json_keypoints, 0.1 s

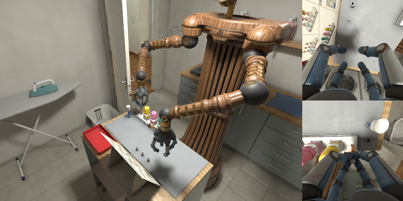R 461 -399 162, 0 -1 -100, -72 -69 0, 10, tips 0 -14 179, 15 0 179, 0 16 179, -15 0 179. L 688 96 192, 0 0 -100, -49 -87 0, 54, tips 0 37 178, 37 0 179, 0 -37 179, -37 0 179. Base. Camera 1236 554 1058, -56 -60 -57, -74 67 2
{"right": {"points": [460.6, -398.0, 282.5, 471.5, -388.2, 162.4, 449.9, -409.1, 162.5], "thumb": [0.0, -13.6, 178.9], "index": [15.0, 0.3, 178.5], "middle": [-0.2, 16.1, 179.2], "ring": [-15.3, 0.0, 179.0]}, "left": {"points": [688.0, 95.9, 312.5, 669.5, 64.1, 192.4, 705.7, 128.5, 192.5], "thumb": [0.0, 36.5, 178.4], "index": [36.9, 0.4, 179.1], "middle": [-0.1, -37.0, 179.0], "ring": [-37.3, -0.1, 178.8]}, "base": [0.0, 0.0, 0.000]}

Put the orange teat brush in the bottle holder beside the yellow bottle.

{"right": {"points": [461.4, -394.7, 281.5, 468.7, -388.3, 161.4, 454.3, -402.2, 161.5], "thumb": [0.0, -4.9, 174.3], "index": [3.6, 0.0, 171.8], "middle": [-0.2, 2.1, 171.5], "ring": [-2.5, -0.2, 172.0]}, "left": {"points": [688.1, 95.7, 312.4, 669.5, 63.8, 192.3, 705.9, 128.5, 192.4], "thumb": [0.0, 36.4, 178.4], "index": [36.8, 0.4, 179.1], "middle": [-0.1, -37.3, 179.1], "ring": [-37.5, 0.0, 178.7]}}
